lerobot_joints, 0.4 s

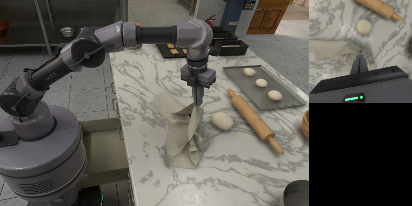R joints 103 45 40 -30 97 -79, -120 -627 1057, -6 -24 -97, -81 -56 19, 3. Torso joints 28. Camera -628 -283 1533, 72 -24 -65, -25 -97 9
{"j1.pos": 103.3, "j2.pos": 45.3, "j3.pos": 39.6, "j4.pos": -29.8, "j5.pos": 97.2, "j6.pos": -78.6, "grip.pos": 2, "t1.pos": 27.8}

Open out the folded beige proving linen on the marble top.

{"j1.pos": 105.8, "j2.pos": 41.8, "j3.pos": 40.2, "j4.pos": -25.1, "j5.pos": 85.2, "j6.pos": -81.3, "grip.pos": 4, "t1.pos": 27.8}
